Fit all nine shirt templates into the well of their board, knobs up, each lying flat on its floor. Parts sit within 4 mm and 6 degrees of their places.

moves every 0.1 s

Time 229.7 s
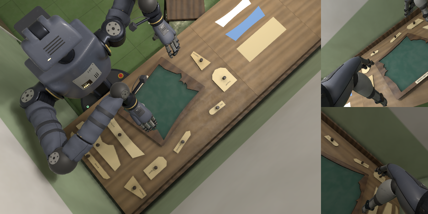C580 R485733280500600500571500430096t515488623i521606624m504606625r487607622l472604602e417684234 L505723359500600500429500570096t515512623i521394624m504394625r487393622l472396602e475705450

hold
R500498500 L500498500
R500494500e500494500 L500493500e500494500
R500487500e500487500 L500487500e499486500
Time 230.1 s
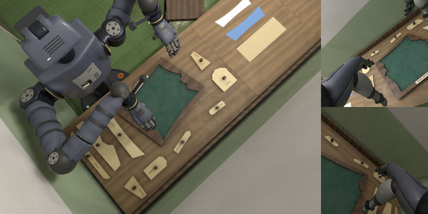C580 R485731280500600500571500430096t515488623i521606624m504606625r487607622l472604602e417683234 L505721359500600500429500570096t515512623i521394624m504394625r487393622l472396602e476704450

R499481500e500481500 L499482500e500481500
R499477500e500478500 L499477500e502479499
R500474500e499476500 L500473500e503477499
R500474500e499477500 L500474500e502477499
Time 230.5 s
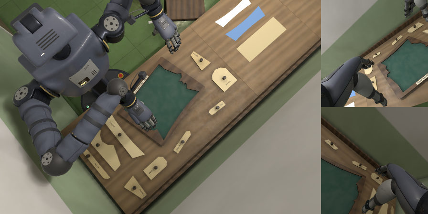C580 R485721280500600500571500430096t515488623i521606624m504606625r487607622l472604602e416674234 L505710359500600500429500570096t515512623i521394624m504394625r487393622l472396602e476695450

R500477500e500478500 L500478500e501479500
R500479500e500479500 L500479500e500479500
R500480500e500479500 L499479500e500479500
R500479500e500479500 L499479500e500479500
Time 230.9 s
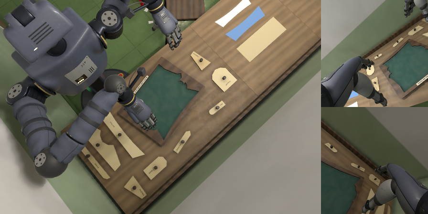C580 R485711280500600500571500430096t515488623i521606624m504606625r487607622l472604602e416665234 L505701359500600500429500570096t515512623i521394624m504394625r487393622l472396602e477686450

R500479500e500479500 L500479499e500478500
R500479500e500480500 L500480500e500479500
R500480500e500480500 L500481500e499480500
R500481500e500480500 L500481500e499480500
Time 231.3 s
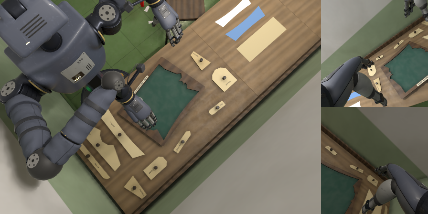C580 R485703280500600500571500430096t515488623i521606624m504606625r487607622l472604602e416656234 L505693359500600500429500570096t515512623i521394624m504394625r487393622l472396602e476677450

R499481500e500480500 L500480500e500480500
R499480499e500480500 L500479500e500480500
R500480499e500480499 L499480500e500480500
R500484500e501481499 L499484500e497480501
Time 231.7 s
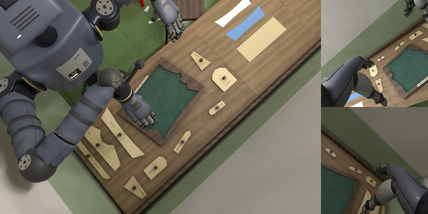C580 R485694280500600500571500430096t515488623i521606624m504606625r487607622l472604602e416647234 L505684359500600500429500570096t515512623i521394624m504394625r487393622l472396602e476668450

R500490500e501487499 L500490500e496485502
hold
hold
hold
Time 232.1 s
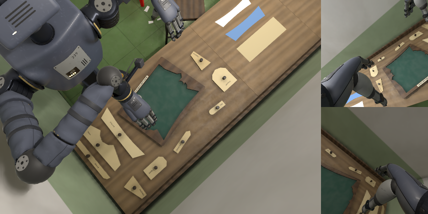C580 R485693280500600500571500430096t515488623i521606624m504606625r487607622l472604602e417644234 L505683359500600500429500570096t515512623i521394624m504394625r487393622l472396602e475665450

hold
hold
R500499501
R503495505501499498500
R510486514504497495500e500490507
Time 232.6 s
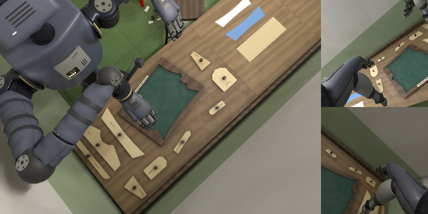C580 R486692281501600501571500430096t515488623i521606624m504606625r487607622l472604602e417644234 L505682359500600500429500570096t515512623i521394624m504394625r487393622l472396602e475665450

R518474527507494492500e500480513
R524462542510491488500e501473519
R526450557513488485500e501468525
R525439569515485482500e499464531
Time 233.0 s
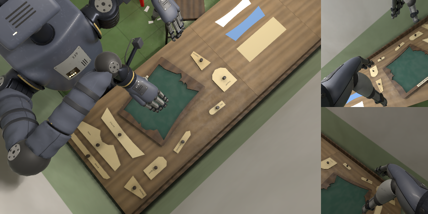C580 R496677298516597515579497439096t515488623i521606624m504606625r487607622l472604602e417633242 L505682359500600500429500570096t515512623i521394624m504394625r487393622l472396602e476665450

R521431579516483481500e496463535
R513426586517481480500e494463539
R504426589517480481500e492466540
R495430588516480482500e490470540
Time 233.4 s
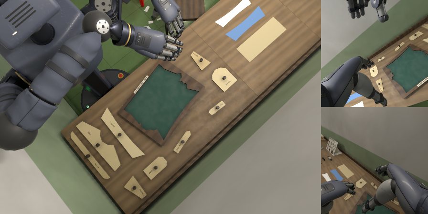C580 R503646334533584544591485460096t515488623i521606624m504606625r487607622l472604602e416617259 L505682359500600500429500570096t515512623i521394624m504394625r487393622l472396602e475665450

R488437581515481484500e490475538
R483447570513483487500e490481533
R483460555510486490500e492486526
R487473537507490493500
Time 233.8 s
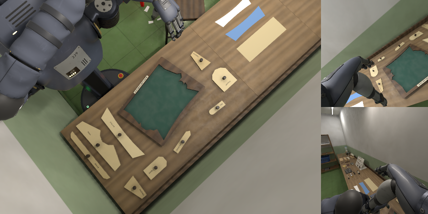C580 R497623366534568565594472480096t515488623i521606624m504606625r487607622l472604602e412609273 L505682359500600500429500570096t515512623i521394624m504394625r487393622l472396602e476665450

R493486518504495496500e497495509
R498495505
hold
R500500499501500500500
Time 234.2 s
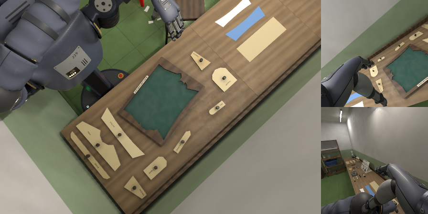C580 R496619371534564569594469483096t515488623i521606624m504606625r487607622l472604602e411607276 L505682359500600500429500570096t515512623i521394624m504394625r487393622l472396602e475665450

hold
B500500497
B500500487
B500500470
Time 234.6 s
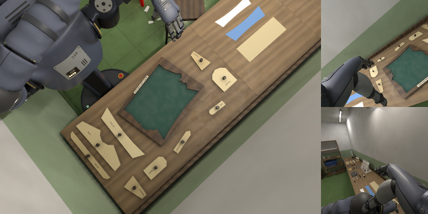C580 R496619370534564569593470481096t515488623i521606624m504606625r487607622l472604602e410607275 L505682358500600500430500571096t515512623i521394624m504394625r487393622l472396602e477665449

L500500498 B500500453
L499500496 B500500441
R499499496 B500500434
B500500433
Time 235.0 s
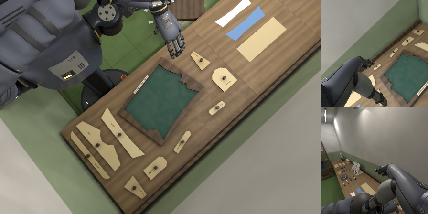C580 R499619353545564562589470466096t515488623i521606624m504606625r487607622l472604602e399607274 L506682339500600500443500582096t515512623i521394624m504394625r487393622l472396602e493664434

R499500500 B500500437
B500500447
B500500460
B500500477
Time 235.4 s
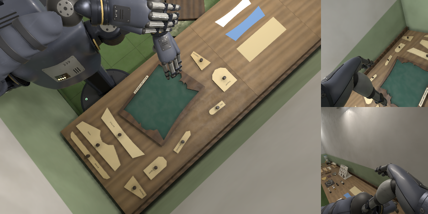C580 R498619336555564554583470452096t515488623i521606624m504606625r487607622l472604602e387608274 L503682322500600500457500590096t515512623i521394624m504394625r487393622l472396602e506664417

R500500502 L501500501
L501500502
hold
hold
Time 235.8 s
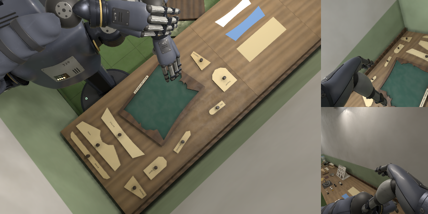C580 R498619335555564553582470451096t515488623i521606624m504606625r487607622l472604602e386607275 L503683321500600500458500591096t515512623i521394624m504394625r487393622l472396602e507665416

hold
hold
L500500499t500497501i500501500m500501500r500502500l500501501
Lt500491502i500504501m500503500
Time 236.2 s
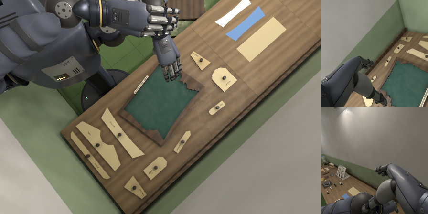C580 R498619335555564553582470451096t515488623i521606624m504606625r487607622l472604602e386607275 L503683320500600500458500591096t515512623i521395624m504394625r487393622l472396602e507665416

Lt500495501i500503501m500502500
Lt500502499i500499500
Lm500499500
Lt500504499i500499500
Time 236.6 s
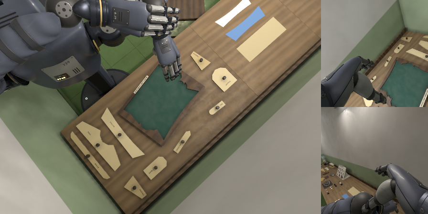C580 R498619335555564553582470451096t515488623i521606624m504606625r487607622l472604602e386607275 L503683320500600500458500591096t515509624i521395625m504396625r488395622l472397603e507665416

L500501498t500498501i500504501m500503500r500503500l500501501
L506505493t500492502i500503501m500502500l500502501
L512510486t500496501i500503500m500503500r500503500l500501500
L517515477t500495501i500502500m500501500r500502500l500502501
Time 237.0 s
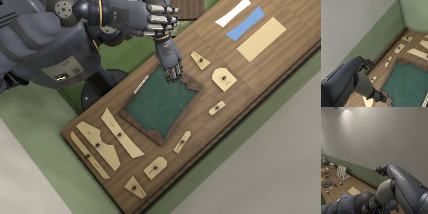C580 R498619335555564553582470451096t515488623i521606624m504606625r487607622l472604602e386607275 L506685318500600500458500591091t515505625i521399626m504398625r488398622l472400605e509664414

L520519471t500490501i500506501m500503500r500503500
L521523467t500498500i500501500m500501500r500502500
L520525466t500491501i500505501m500503500r500502500l499500500
L516526467t500503500i500499500m500501500
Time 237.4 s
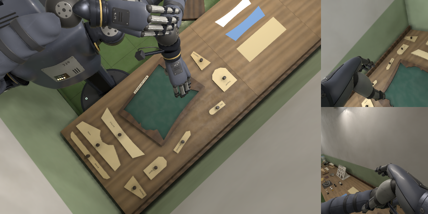C580 R498619335555564553582470451096t515488623i521606624m504606625r487607622l472604602e386607275 L514694304499600500458499591083t515499625i521403626m504400625r488401622l472402606e519664403

L513527468t500493500i500504500m500504500r500503500l500501500
L507530470499501499500t500504499i500498499m500501500r500502500
L500534473t500492500i500504500m500503500r500504500l500501500
L493537478500501500500t500504499i500500499m500503500
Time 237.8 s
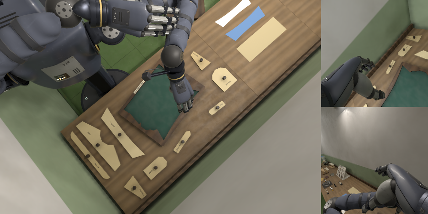C580 R498619335555564553582470451096t515488623i521606624m504606625r487607622l472604602e386607275 L518707291500600500459500591079t515497625i521404626m504403625r488403621l473407608e528670391

L486538481t500497500i500503500r500505500l499500500
L481536482t500486500i500509501m500506500
L478534482499501499500t500500499i500504500r500505500l499500500
L477534482t500502499m500505500r500503500
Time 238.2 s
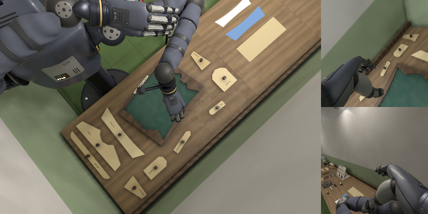C580 R498619335555564553582470451096t515488623i521606624m504606625r487607622l472604602e386607275 L510723283500600500460500592063t515488626i521412626m504408625r488409621l473409609e533679380

L476533483500501500500t500501499i500500499r500504500l500501500
L473533484500501500500t500501499m500503500
L471532485t500493500i500503500r500504500l500501500e502530468
L470531486500501500500t501482499i500510500m500507500
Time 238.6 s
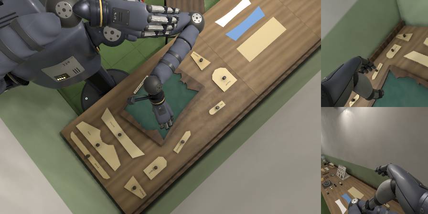C580 R498619335555564553582470451096t515488623i521606624m504606625r487607622l472604602e386607275 L499737276500600500461500592064t515492624i521412625m504412625r488413621l473414610e535692367

L470529487t500498500i500501500m500501500l499499499
L474524491t500495500i500505500m500504500r500501500l499498499
L481516495t499510500i500498500m500501500l499498499
L490508498m500501500l499496499
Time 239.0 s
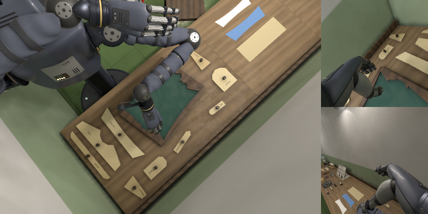C580 R498619335555564553582470451096t515488623i521606624m504606625r487607622l472604602e386607275 L488748272499600500461500592053t515485625i521418626m504416625r488415621l473417611e533704356

hold
L500500500500501500500
L500500500
hold
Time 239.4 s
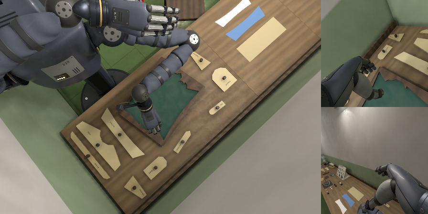C580 R498619335555564553582470451096t515488623i521606624m504606625r487607622l472604602e386607275 L488748272500600500462500593059t515491624i521416626m504416625r488415621l473414610e532705356

L498500500t500499500m500501500r500501500l500500499
L492503496l500503500
L484507491m499500500r500503500l500499499
L476511487t501493500i500503500m500501500l499498498
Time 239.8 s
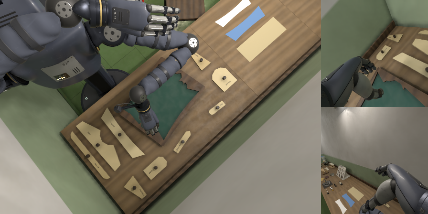C580 R498619335555564553582470451096t515488623i521606624m504606625r487607622l472604602e386607275 L484750271499600500462500593059t515490624i521416626m504417625r488416621l474419611e531708352

L470515484500501500500t500497500m500503500r500503500l499493498
L466518483t501492500i500504500l499500498e484525466
L466519484500501500500t501483498i500509499m500506499r500503500l500503499
L467520487500501499500t500497500i500502500m500501500
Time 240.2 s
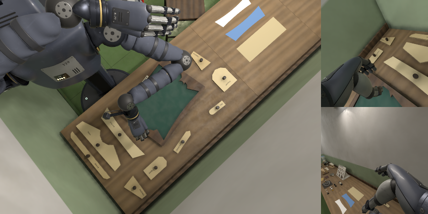C580 R498619335555564553582470451096t515488623i521606624m504606625r487607622l472604602e386607275 L471757264499600500463499593045t516481624i521421625m504420625r488419621l473417609e524719338

L467522489500502499500t500491498i500507499m500505499r500504500l500504500
L467523491t499508501i500499501m500501501
L468524493t499504500i500501500m500503500r500504500l500503500
L468526496l500502500e478520486
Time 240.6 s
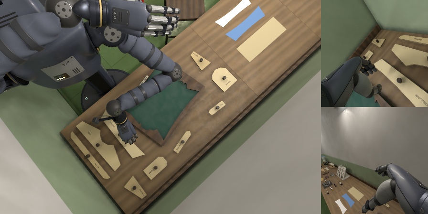C580 R498619335555564553582470451096t515488623i521606624m504606625r487607622l472604602e386607275 L457767260500600501465500594041t515480624i521424626m504423625r488423622l473421609e514729329

L469526498t500501500i500502500m500503500l500502500
L476522500t501495500i500503500m500501500
L484516500t500499500i500501500m500501500
L492508501
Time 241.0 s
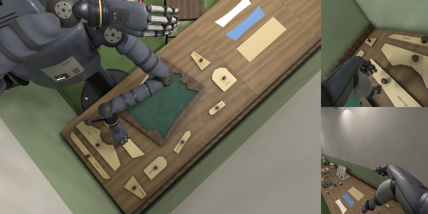C580 R498619335555564553582470451096t515488623i521606624m504606625r487607622l472604602e386607275 L446777259500600501465500594038t515479624i521427625m504425625r488425622l473423609e506735326

hold
hold
hold
L499507501r500501500l500501500
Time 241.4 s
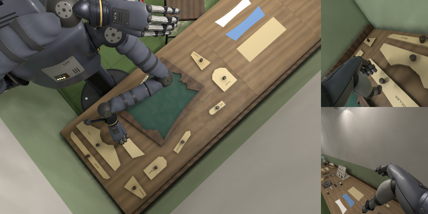C580 R498619335555564553582470451096t515488623i521606624m504606625r487607622l472604602e386607275 L445777260500600500465500594040t515480624i521426625m504425625r488425622l473423609e505736326

L499513501t500496500i500503500m500501500r500502500l500502500
L499516501t500499500i500501500m500502500
L499515501t501494500i500504500
L499515501t500500501i500501500l500501500
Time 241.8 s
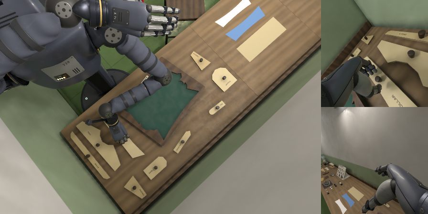C580 R498619335555564553582470451096t515488623i521606624m504606625r487607622l472604602e386607275 L445784260500600500465500594034t515477624i521429625m504427625r488426622l473425609e504738328

L499515499t500494499i500504499m500501499e500501502
L499510499t500502500i500499500m500501500
Lt500502500
L500500501m500500501
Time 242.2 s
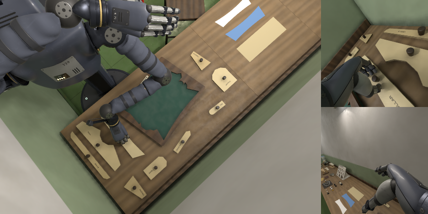C580 R498619335555564553582470451096t515488623i521606624m504606625r487607622l472604602e386607275 L445787260500600500465500594034t515477624i521429625m504428625r488427622l472425609e504738328

hold
hold
hold
Lt500495500i500505500m500505500r500505500l500505500
hold
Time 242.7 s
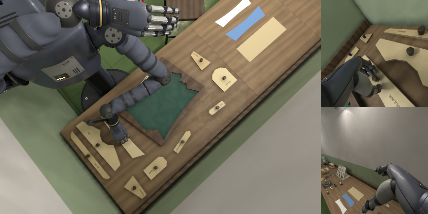C580 R498619335555564553582470451096t515488623i521606624m504606625r487607622l472604602e386607275 L445787260500600500465500594031t515476624i521430625m504430626r488429622l472428609e504738328

Lt500495500i500505500m500506500r500505500l500505500
Lt500496500i500505500m500506500r500505500l500505500
Lt500496500i500505500m500505500r500505500l500505500
Lt500496500i500505500m500506500r500505500l500505500
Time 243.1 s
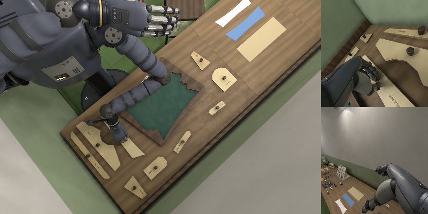C580 R498619335555564553582470451096t515488623i521606624m504606625r487607622l472604602e386607275 L445787260500600500465500594019t515471624i521437625m504437626r488435622l472434609e504738328

Lt500496500i500505500m500506500r500505500l500505500
Lt500496500i500505500m500506500r500505500l500505500
Lt500496500i500506500m500503500r500505500l500505500
Lt500496499i500502499m500502499r500507500l500506500
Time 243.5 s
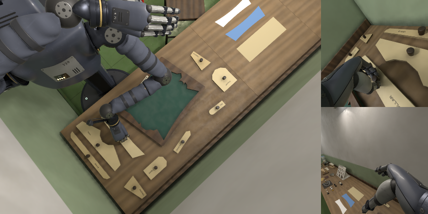C580 R498619335555564553582470451096t515488623i521606624m504606625r487607622l472604602e386607275 L445787260500600500465500594013t515469625i521440626m504441626r488441622l472440609e504738328

Lt501488496i500506498m500503498
Lt502480493i499509496m500505497
Lt502479492i499511496m500506497
Li499513496m501508497r500502500l500502500
Lt501487496i500510497m501506498
hold
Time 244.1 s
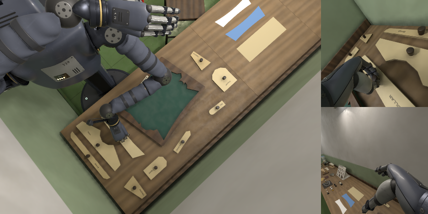C580 R498619335555564553582470451096t515488623i521606624m504606625r487607622l472604602e386607275 L445787260500600500465500594010t516466624i522440626m504441626r488447622l472445609e504738328

hold
L500496500
L499491499
L499486499
L499483500
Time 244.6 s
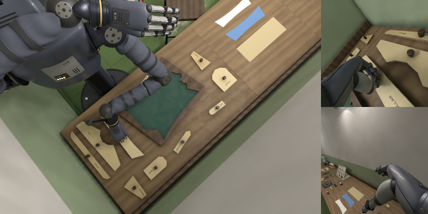C580 R498619335555564553582470451096t515488623i521606624m504606625r487607622l472604602e386607275 L445784260500600500465500594011t516467624i522441626m504441626r488447622l472445609e504738328

L500481501t501485495
L500482501t501483494i498511496m500507497
L500486500t501481493i498512495
L500490499t501480493
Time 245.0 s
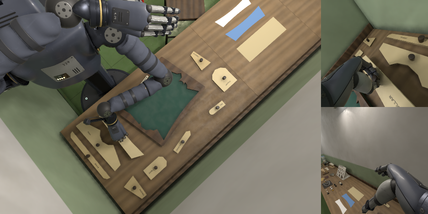C580 R498619335555564553582470451096t515488623i521606624m504606625r487607622l472604602e386607275 L445777260500600500465500594010t515466624i521441626m504441626r488447622l472445609e505736326

L500494499
hold
hold
hold
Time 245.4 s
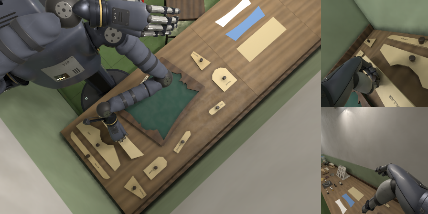C580 R498619335555564553582470451096t515488623i521606624m504606625r487607622l472604602e386607275 L445776260500600500465500594010t515466624i521440625m503441626r488447622l472445609e505736326

L507499503500504500500e512493505
L516498505500507500500
L524497507500510501500
L529497508500513501500
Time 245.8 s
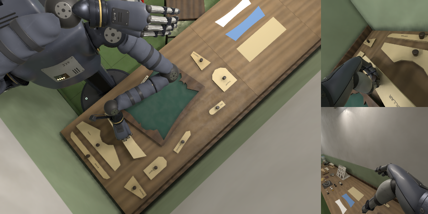C580 R498619335555564553582470451096t515488623i521606624m504606625r487607622l472604602e386607275 L452775262500600500476499597010t515466624i521440625m503441626r488447622l472445609e512732330

L531497510500514500500
L530497511500514500500e529470528
L530497511499514500500
L530498511500513500500
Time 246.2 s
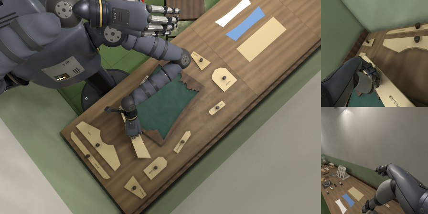C580 R498619335555564553582470451096t515488623i521606624m504606625r487607622l472604602e386607275 L466774266500600500497500600010t515466624i521440625m503441626r488447622l472445609e525719343

L529499511500513500500
L529499511500514500500
L529498512500514501500
L529497513500514501500
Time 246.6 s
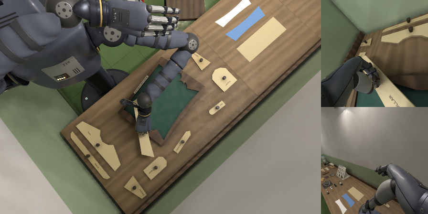C580 R498619335555564553582470451096t515488623i521606624m504606625r487607622l472604602e386607275 L478774271500600500518500598010t515466624i521440625m503441626r488447622l472445609e532707355

L529498512500514500500m501508496
L529500512500514500500
L530499512500514500500
L530498513500514500500
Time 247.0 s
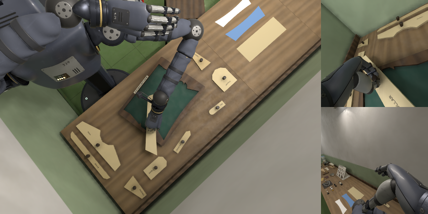C580 R498619335555564553582470451096t515488623i521606624m504606625r487607622l472604602e386607275 L491773277500600500538500593010t515466624i521441625m504441626r488447622l472445609e535696363

L529498514500514500500
L530499516500514500500
L532499518500514499500
L534500519499514499500
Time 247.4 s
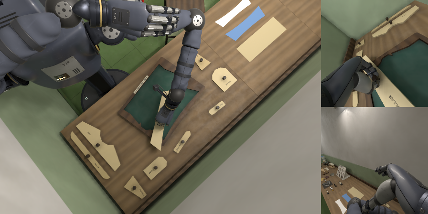C580 R498619335555564553582470451096t515488623i521606624m504606625r487607622l472604602e386607275 L505773283501600500556500583010t515466624i521441625m504442626r488447622l472445609e535689370

L535503520499514500500
L534504521499514500500
L531504519499514500500
L528505516499515500500
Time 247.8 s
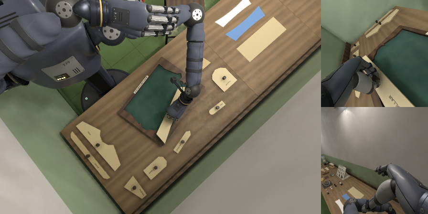C580 R498619335555564553582470451096t515488623i521606624m504606625r487607622l472604602e386607275 L519775292500600498571501570010t515466624i521441625m504442626r488447622l472445609e534687375

L521506512499515499500
L514508508499513499500
L507511504500509499500
L503512501
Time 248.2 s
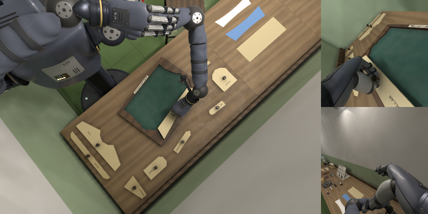C580 R498619335555564553582470451096t515488623i521606624m504606625r487607622l472604602e386607275 L525779295501600497582501558010t515466624i521441625m504442626r488447622l472445609e534689373

L500508500500502500500e501502493
hold
hold
hold
hold
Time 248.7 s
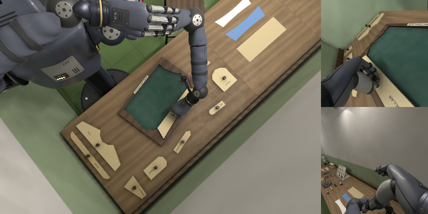C580 R498619335555564553582470451096t515488623i521606624m504606625r487607622l472604602e386607275 L525780295500600497582502557010t515466624i521441625m504442626r488447622l472445609e534689371

hold
L499501498501499500500
L499502497
L498502498501499501500
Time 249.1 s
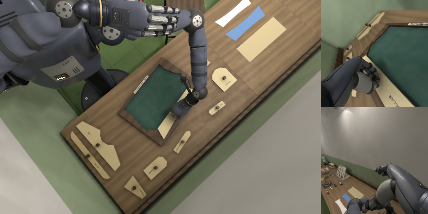C580 R498619335555564553582470451096t515488623i521606624m504606625r487607622l472604602e386607275 L525781294500600498582501557010t515466624i521441625m504442626r488447622l472445609e534690370

L499502499
L499502500
hold
hold
hold
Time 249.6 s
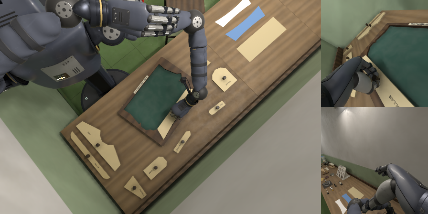C580 R498619335555564553582470451096t515488623i521606624m504606625r487607622l472604602e386607275 L524782294499600498582502558010t515466624i521441625m504442626r488447622l472445609e534690370

hold
L501501500
L501502500
L500504500
L499504500
